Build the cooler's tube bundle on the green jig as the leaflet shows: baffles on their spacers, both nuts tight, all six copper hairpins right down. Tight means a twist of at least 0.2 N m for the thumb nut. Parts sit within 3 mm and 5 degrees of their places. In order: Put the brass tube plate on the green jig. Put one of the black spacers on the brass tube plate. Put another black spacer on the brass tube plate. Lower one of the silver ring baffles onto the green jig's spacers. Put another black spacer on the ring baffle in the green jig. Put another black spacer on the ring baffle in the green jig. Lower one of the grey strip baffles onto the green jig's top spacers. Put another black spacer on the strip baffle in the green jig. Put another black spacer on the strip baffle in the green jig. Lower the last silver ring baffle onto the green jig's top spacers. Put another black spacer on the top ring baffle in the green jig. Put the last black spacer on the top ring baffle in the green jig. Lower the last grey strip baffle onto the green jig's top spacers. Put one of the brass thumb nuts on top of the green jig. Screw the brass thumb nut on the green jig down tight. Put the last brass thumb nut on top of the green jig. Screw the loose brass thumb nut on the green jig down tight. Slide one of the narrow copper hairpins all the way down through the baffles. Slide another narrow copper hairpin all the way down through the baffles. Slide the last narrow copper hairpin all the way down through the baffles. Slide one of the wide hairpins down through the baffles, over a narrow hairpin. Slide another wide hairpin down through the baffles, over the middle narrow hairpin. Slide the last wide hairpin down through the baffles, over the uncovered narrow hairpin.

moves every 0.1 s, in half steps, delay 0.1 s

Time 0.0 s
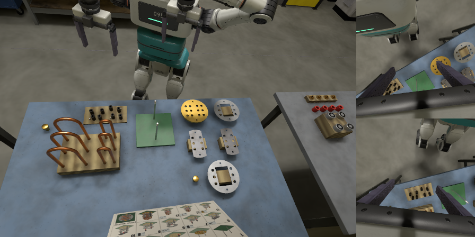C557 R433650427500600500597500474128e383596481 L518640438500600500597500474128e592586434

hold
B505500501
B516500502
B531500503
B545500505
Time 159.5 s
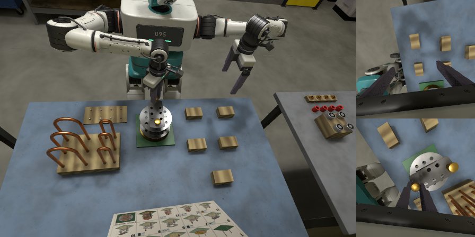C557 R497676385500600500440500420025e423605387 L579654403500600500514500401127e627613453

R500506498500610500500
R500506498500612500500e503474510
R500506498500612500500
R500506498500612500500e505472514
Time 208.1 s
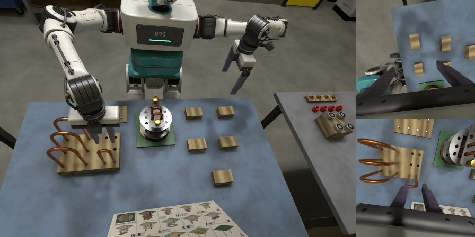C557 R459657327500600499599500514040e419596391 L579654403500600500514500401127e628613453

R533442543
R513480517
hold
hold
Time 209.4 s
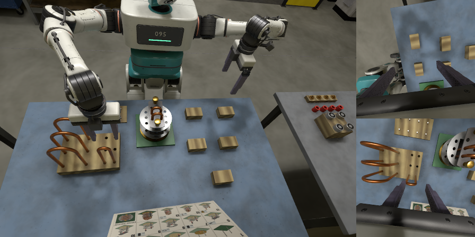C557 R455663323500600500599500515062e419602388 L579654403500600500514500401127e628613453

R491518489
R498504498
hold
hold
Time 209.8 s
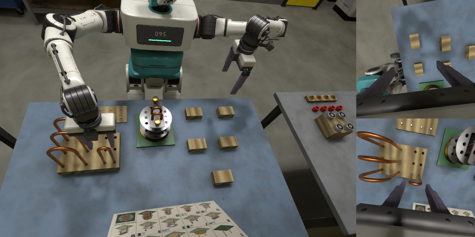C557 R453667321500600500599500516062e419604388 L579654403500600500514500401127e628613453

R500520500e500500500
R500542498500502500500
R500554498
R500556500
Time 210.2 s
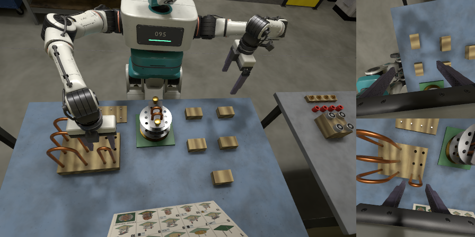C557 R453673321500600500599500515062e418606387 L579654403500600500514500401127e627613453

R500548500
R500534500
R500518500
hold
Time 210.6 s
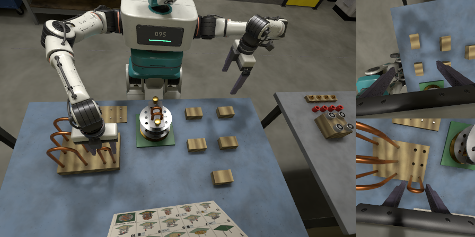C557 R453682321500600500599500515062e417610386 L579654403500600500514500401127e627613453

hold
R500500500500500500478
hold
hold
hold
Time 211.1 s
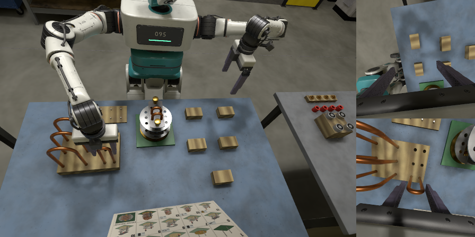C557 R453683321500600500599500515051e417610386 L579654403500600500514500401127e627613453

hold
hold
R500472500
R502442502e510472507
R506418506e513462511
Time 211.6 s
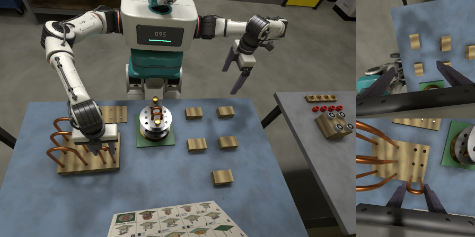C557 R453679321500600500599500515051e418607387 L579654403500600500514500401127e627613453

R513412515e513460513
R526408532e509454519
R540404551e504448524
R549406564e504448528
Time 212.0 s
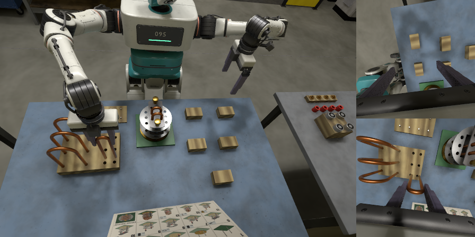C557 R457659326500600500599500515051e419597391 L579654403500600500514500401127e628613453

R553412568e510450529
R555418570e514452529
R557420572
R561424577
